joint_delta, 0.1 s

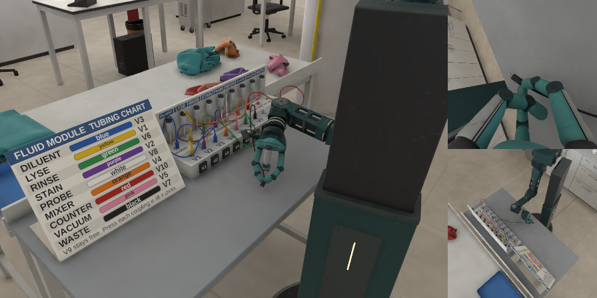R joints -76 4 93 79 -112 89, -40 289 944, -61 -6 -79, 78 13 -61, 14, tips 0 30 105, 7 4 149, -7 4 149. Torso joints 795. Base. Camera -898 16 1625, 76 36 -54, 43 -90 0

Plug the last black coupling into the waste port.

R496475607459518518486t500500500i490495494m510495494 B500500500
